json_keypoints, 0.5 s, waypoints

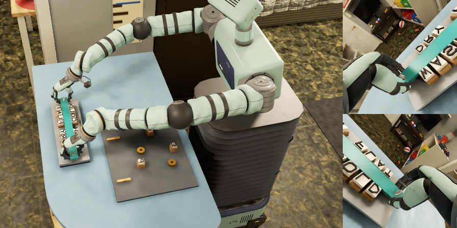R 744 -152 42, 0 0 -100, 100 1 0, 25, tips 12 18 104, 18 56 105, 4 57 105. L 740 139 43, 0 0 -100, -100 0 0, 25, tips 13 -20 105, 19 -58 105, 4 -59 105. Base. Camera 764 1157 1308, -25 -65 -72, -96 28 8
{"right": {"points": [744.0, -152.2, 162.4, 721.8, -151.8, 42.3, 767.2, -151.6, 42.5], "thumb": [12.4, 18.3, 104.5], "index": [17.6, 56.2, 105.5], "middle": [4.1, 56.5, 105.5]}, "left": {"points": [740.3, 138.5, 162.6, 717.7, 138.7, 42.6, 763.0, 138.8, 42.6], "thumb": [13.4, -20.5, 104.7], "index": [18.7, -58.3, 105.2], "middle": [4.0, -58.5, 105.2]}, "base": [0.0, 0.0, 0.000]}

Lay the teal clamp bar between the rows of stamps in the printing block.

{"right": {"points": [744.0, -152.0, 162.3, 712.8, -151.7, 42.2, 776.0, -151.4, 42.4], "thumb": [12.3, 10.4, 104.5], "index": [17.6, 66.2, 105.5], "middle": [4.1, 66.3, 105.5]}, "left": {"points": [739.9, 138.5, 161.9, 708.1, 138.7, 41.8, 772.2, 138.9, 42.0], "thumb": [13.4, -10.3, 104.7], "index": [18.3, -67.8, 105.3], "middle": [4.0, -68.0, 105.2]}, "base": [0.0, -0.1, 0.000]}
